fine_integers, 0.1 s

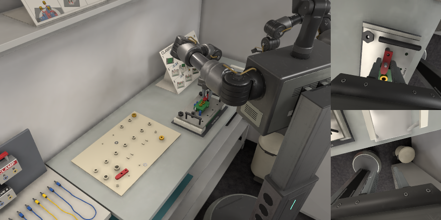R 428 -252 200, 0 0 -100, 50 -87 0, 44. L 509 63 95, 1 0 -100, -87 -49 0, 28. Base. Camera -552 832 1043, 70 -33 -63, -43 -90 0
42757,-25236,20035,30337,8113,-21,4381,50947,6252,9509,27151,-15789,112,2775,0,0,0

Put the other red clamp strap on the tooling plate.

42749,-25217,20047,30336,8112,-19,4381,50875,6283,10392,27152,-15790,111,3475,0,1,3
